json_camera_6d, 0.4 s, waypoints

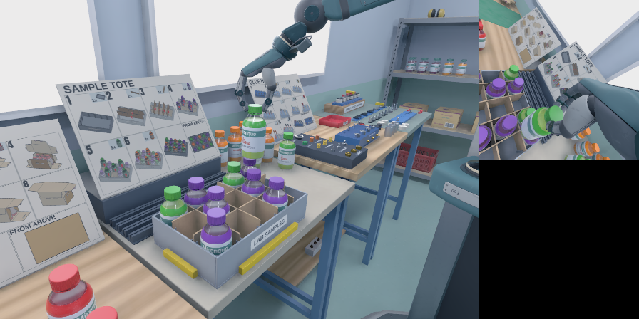R 39 -134 731, -3 93 37, -98 -10 17, 28, tips 15 24 124, 22 68 126, 4 67 125. Base. Camera 412, 3 -93 -37
{"arm": {"position": [0.039, -0.134, 0.731], "rotation": [-0.192, 0.363, -0.912, -0.981, -0.096, 0.168], "gripper": 0.028, "thumb": [0.015, 0.024, 0.124], "index": [0.022, 0.068, 0.126], "middle": [0.004, 0.067, 0.125]}, "base": [0.000, 0.000, 0.000]}

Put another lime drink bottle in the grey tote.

{"arm": {"position": [0.001, -0.090, 0.645], "rotation": [-0.025, 0.373, -0.928, -0.999, -0.032, 0.014], "gripper": 0.014, "thumb": [0.017, 0.045, 0.119], "index": [0.021, 0.053, 0.122], "middle": [0.005, 0.061, 0.123]}, "base": [0.000, 0.000, 0.000]}
